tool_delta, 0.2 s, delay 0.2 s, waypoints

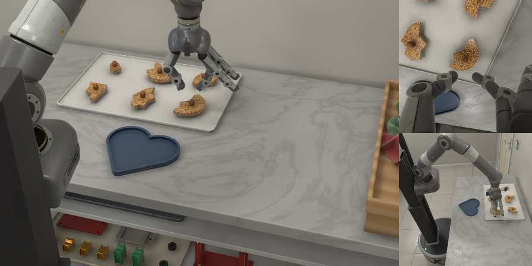R -40 953 1534, 0 100 0, 100 0 -8, 29, tips 0 -28 175, 30 121 160, 0 24 178, -30 121 160. Base. Camera 1920, -1 59 81, 100 2 0

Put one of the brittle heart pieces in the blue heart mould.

R502500504500500499501t500501500i500504497m500501500r500504497 B501500500
